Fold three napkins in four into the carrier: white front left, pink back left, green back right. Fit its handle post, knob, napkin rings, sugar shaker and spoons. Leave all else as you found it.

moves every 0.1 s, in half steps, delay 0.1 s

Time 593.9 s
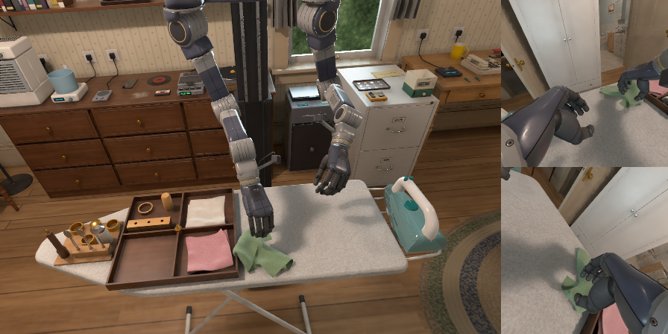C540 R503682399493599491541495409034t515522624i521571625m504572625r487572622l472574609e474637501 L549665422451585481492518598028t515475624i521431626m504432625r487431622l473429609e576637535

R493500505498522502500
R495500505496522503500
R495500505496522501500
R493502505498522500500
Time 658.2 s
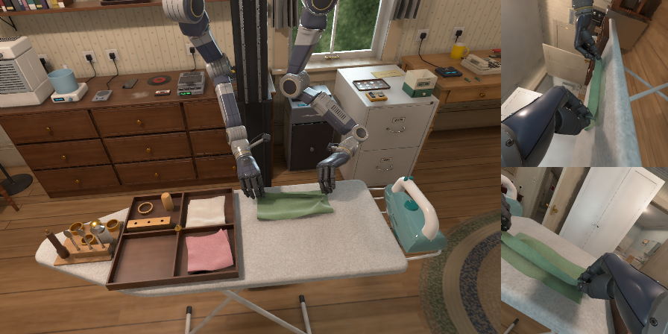C540 R503688439525587458514454413000t517542625i522555627m504550625r487551622l472553610e466615545 L560688441487571431586543528000t513458624i522450625m503446627r487449622l472447610e539624521

R497500505t498486500i500511499m500510500r501509500l501507499 L499498506t501513501i499488500m500491499r501492499l501493499
Rt500494500i500505500m500504500l501504499 Lt500505500i499495499m500497499l501495500
Rr500503500 Li500499500m500499500
Lr500499500l500498500
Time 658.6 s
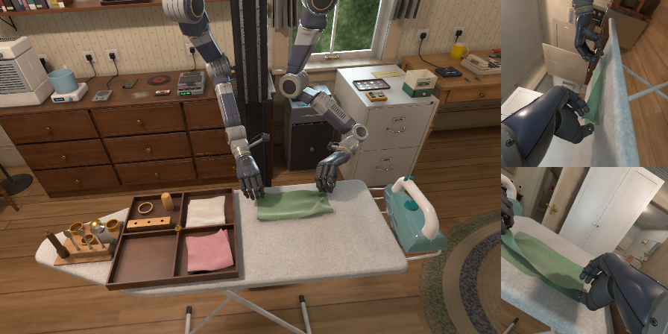C540 R503688439524587458514454412023t515528624i521566625m504566625r488565622l472567609e466614546 L561687442488571431586542529024t515472624i521434625m504434625r487435622l472434609e539624520

Rt500501500
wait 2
L496498501
R496500501
hold
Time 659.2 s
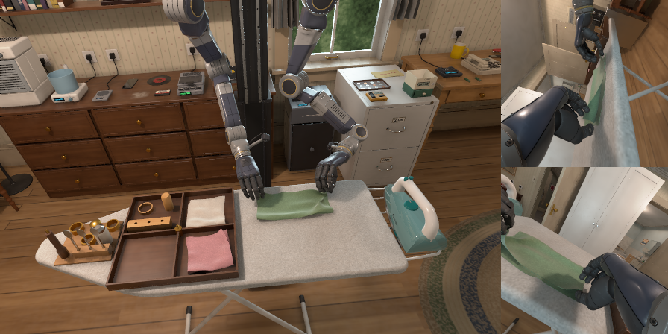C540 R503688439524587458514454412022t515528624i521566625m504566625r487566622l472568609e466614546 L561687442488571431586542529023t515472624i521434625m504434625r487434621l472432609e538624520

L498500502
hold
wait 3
R496496509 L502492508
R493490516 L507486517
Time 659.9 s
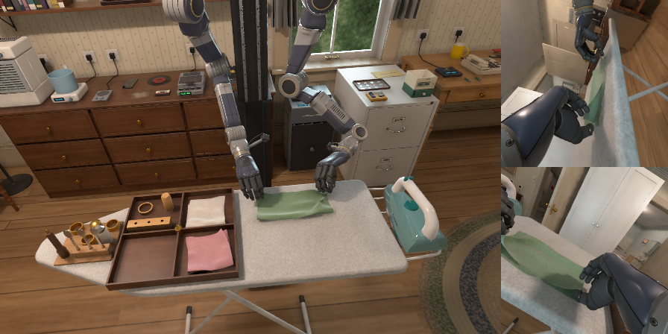C540 R502688439524587458514454412022t515528624i521566625m504566625r487566622l472568609e466615546 L561687442488571431586542529023t515472624i521434625m504434625r487434621l472432609e538624520

R492482520 L515474524
R490474520 L518466527
R491472514504502501500 L512468520
R493472505510502500500 L504472511
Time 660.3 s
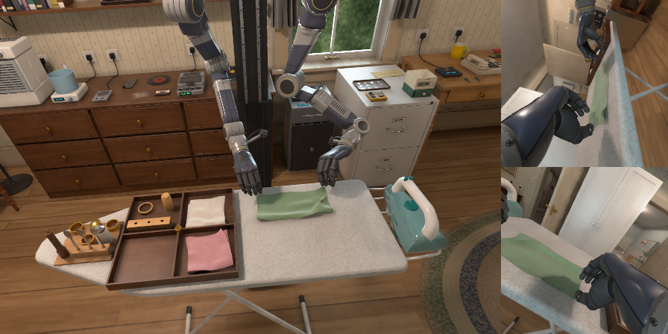C540 R501684443525587458514454412022t515528624i521566625m504566625r487566622l472568609e464612550 L563682446488571431586542529023t515472624i521434625m504434625r487434621l472432609e535623520

R494472501514502497500 L502474508
R494474499518504497500 L499476506e493496507
R494478499518504498500 L497478505
R496478499516504499500 L498478502
